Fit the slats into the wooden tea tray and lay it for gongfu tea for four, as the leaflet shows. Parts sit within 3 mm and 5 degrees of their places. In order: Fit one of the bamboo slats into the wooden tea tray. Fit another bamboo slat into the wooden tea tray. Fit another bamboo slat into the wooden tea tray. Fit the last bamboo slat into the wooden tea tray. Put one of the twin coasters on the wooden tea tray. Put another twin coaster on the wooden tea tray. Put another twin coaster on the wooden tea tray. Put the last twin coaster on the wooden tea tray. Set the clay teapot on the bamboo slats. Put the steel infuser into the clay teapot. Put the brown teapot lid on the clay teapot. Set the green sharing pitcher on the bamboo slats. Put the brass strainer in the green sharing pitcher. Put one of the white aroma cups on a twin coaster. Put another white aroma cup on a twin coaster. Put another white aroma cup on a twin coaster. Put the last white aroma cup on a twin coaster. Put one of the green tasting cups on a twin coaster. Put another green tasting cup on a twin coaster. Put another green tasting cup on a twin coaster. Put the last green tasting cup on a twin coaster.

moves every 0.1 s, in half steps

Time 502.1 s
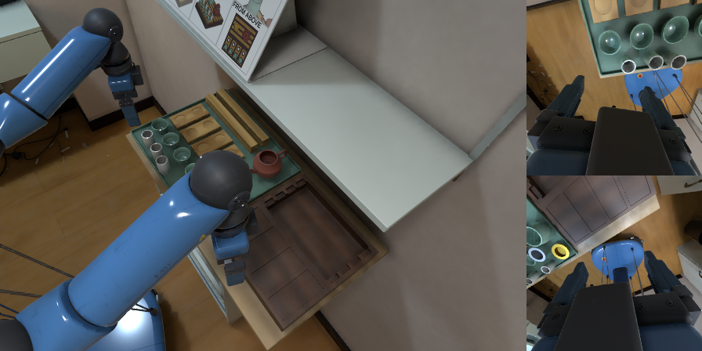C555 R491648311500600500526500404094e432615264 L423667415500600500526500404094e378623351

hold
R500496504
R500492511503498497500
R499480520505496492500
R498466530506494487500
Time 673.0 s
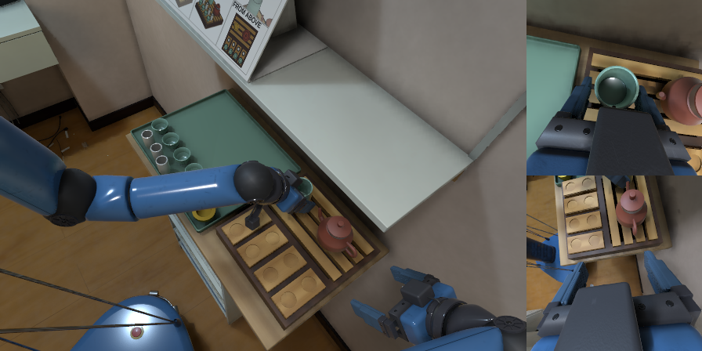C555 R558658299463576553581500558094e503613247 L531679361550579536559500419071e422633330

L489490493
L483486487
L474484482
L462482471
L451482465
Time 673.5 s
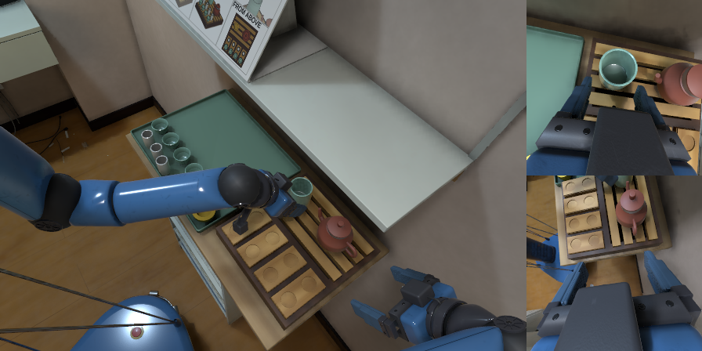C555 R558658299462576553581500558094e503613247 L523675355550579536559500419071e416635328

L439488473
L432494484500498500497
L426502495
L423506505500500500500
L422504507
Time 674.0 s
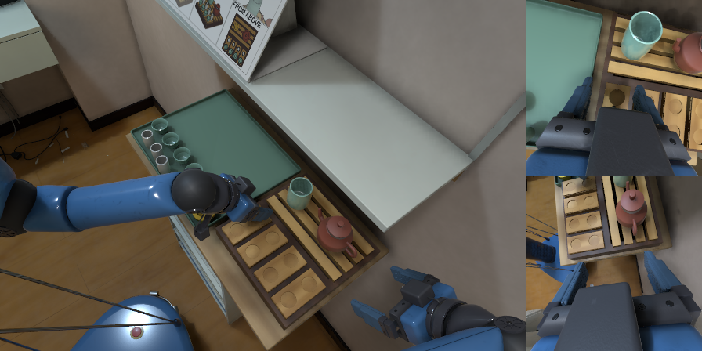C555 R558658299462576553581500558094e503613247 L503675353550578536559499419068e397638327

L424502507
L424504507
L426506506
L426510506502500499500
L431516508502500499503
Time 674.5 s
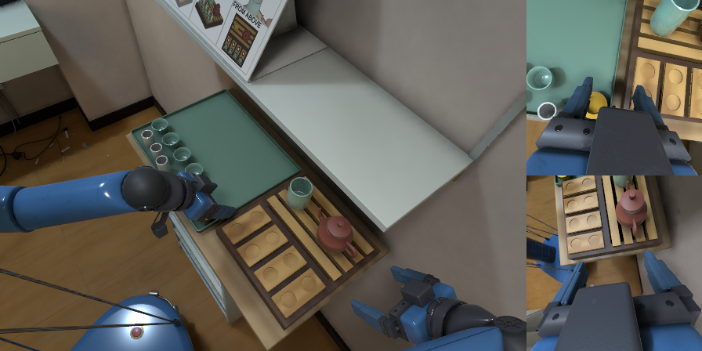C555 R558658299462576553581500558094e503613247 L482677355551578537559500419068e375636325

L447530511
L466542512
L482540509
L492530503501500502503
L497522499501500502497
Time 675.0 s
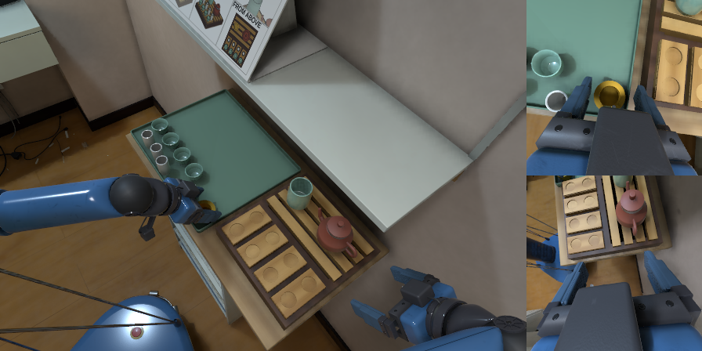C555 R558658299463576553581500558094e503613247 L476686357550578537559500419071e367634322

L499514498
L499506498
hold
L500500500
hold
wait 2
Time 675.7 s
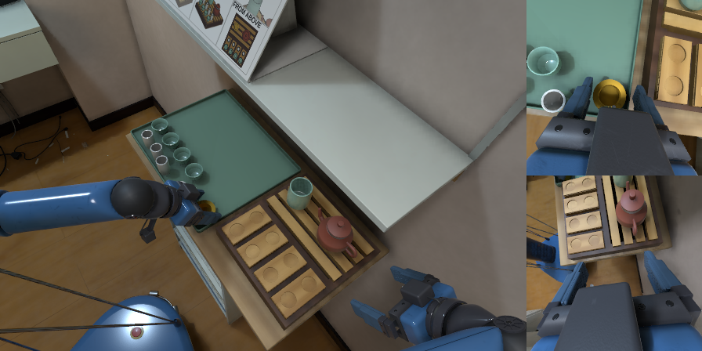C555 R558658299463576553581500558094e503613247 L475688357550578537559500419068e367634322

L497502503499500498503
L496506508
L496510506
L497512503
L499512503501500502497
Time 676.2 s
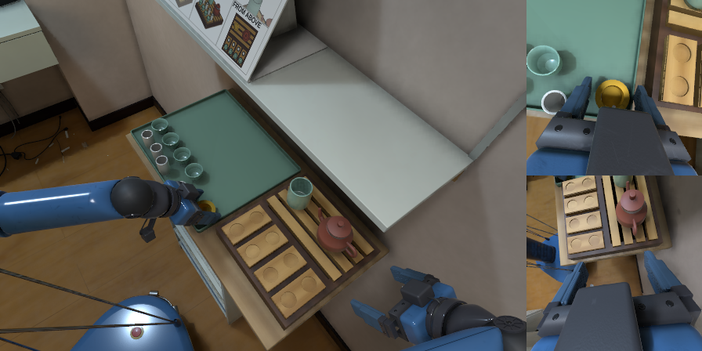C555 R558658299463576553581500558094e503613247 L475690358551578537559500419071e367634322

L499510503
hold
L498504501500500500500
L498504501500500500497
hold
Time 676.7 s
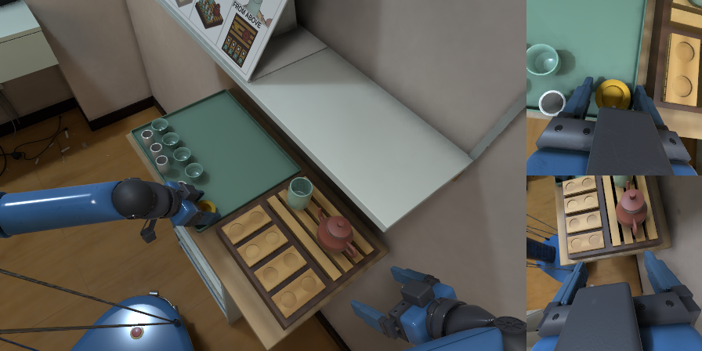C555 R558658298463576553581500558094e503613247 L475691358551578536559499419067e367634321

hold
hold
L498500501
L498496501501500502503
L498496501
hold
